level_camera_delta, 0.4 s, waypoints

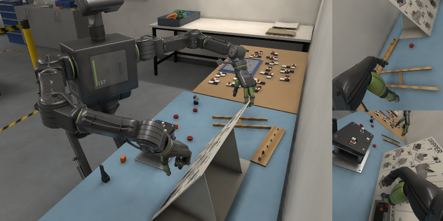R 14 570 616, 0 100 0, 71 0 71, 31, tips 15 24 125, 24 70 125, 6 69 125, -10 40 66, -21 39 59. L 348 549 1057, 0 100 0, -34 0 94, 96, tips 15 9 124, 24 -103 125, 6 -103 125, -10 -40 66, -22 -39 59. Base. Camera 673, -1 50 87, 100 2 0

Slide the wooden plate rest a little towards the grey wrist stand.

R496499499500500500501t500500500i500500500r500500500l500500500 L496497499500500499500t500500500i500500500m500500500r500500500l500500499 B503512485
